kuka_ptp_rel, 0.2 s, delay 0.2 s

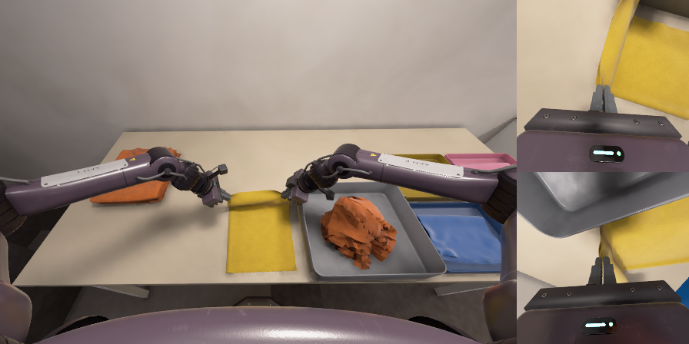R joints 80 48 -102 101 -44 -5 64, 510 -109 104, 22 42 -88, -95 29 -10, 3. L joints 75 52 -96 103 -46 -6 60, 503 109 105, 22 -42 -88, -95 -29 -11, 2. Torso joints 786. Base. Head 0 50. Camera 132 -15 696, 64 1 -77, 0 -100 -1

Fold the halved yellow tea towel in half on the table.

R: PTP_REL {A1 -0.30, A2 4.97, A3 -0.75, A4 6.02, A5 3.59, A6 -1.41, A7 -5.64}
R: GRIP(0.0)
L: PTP_REL {A1 -1.21, A2 5.17, A3 -0.39, A4 6.10, A5 4.11, A6 -0.95, A7 -5.81}
L: GRIP(0.0)
SET_torso({t1 0.8})
